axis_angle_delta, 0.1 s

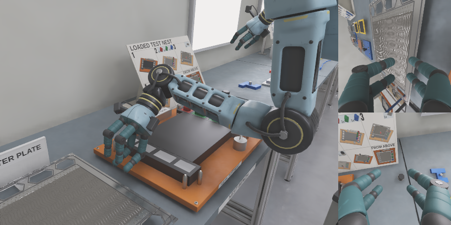R 520 -238 273, 64 7 -76, 10 -99 0, 50, tips 19 -33 131, 19 33 131, -19 33 131, -19 -33 131. L 272 474 107, -20 74 -64, 17 -62 -77, 25, tips 19 34 131, 19 -7 125, -19 -7 125, -19 33 131. Base. Camera -183 688 449, 71 -57 -41, -61 -79 4

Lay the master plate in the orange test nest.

right position: 0.0 0.0 0.0; gripper: 5.0; thumb: 0.0 0.0 0.0; index: 0.0 0.0 0.0; middle: 0.0 0.0 0.0; ring: 0.0 0.0 0.0
left gripper: 1.5; thumb: 0.0 0.0 0.0; index: 0.0 1.1 -0.7; middle: 0.0 1.1 -0.7; ring: 0.0 0.0 0.0
base: 0.0 0.0 0.0
